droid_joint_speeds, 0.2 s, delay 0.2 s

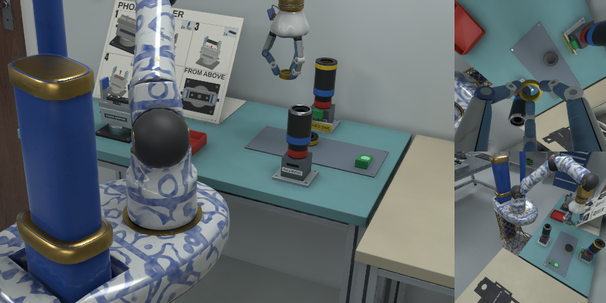R joints 123 -48 93 85 47 91 24, 524 65 1069, 0 -1 -100, 62 -78 1, 35, tips 0 -24 147, 22 13 147, -23 13 146. Torso joints 506. Base. Camera -692 -869 1619, 65 61 -45, 69 -73 2

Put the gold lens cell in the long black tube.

[-0.14, 0.53, -0.12, 0.54, -0.47, -0.39, -1.64, 0.86, 0.000, 0.000, 0.000, 0.000, 0.000, 0.000, 0.000, 0.000, 0.000, 0.006, 0.000, 0.000, 0.00]
